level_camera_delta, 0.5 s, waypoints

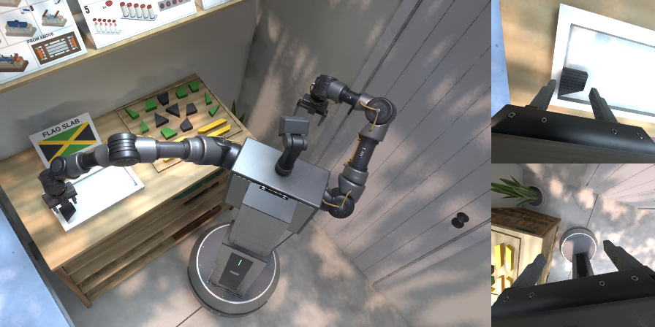R 518 1300 1095, 0 100 0, 93 0 -36, 110. L -479 1499 660, 0 100 0, 77 0 64, 64. Base. Camera 1574, 15 84 53, 98 -17 0

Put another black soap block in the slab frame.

R499500500 L497495529500494500500 B500500500
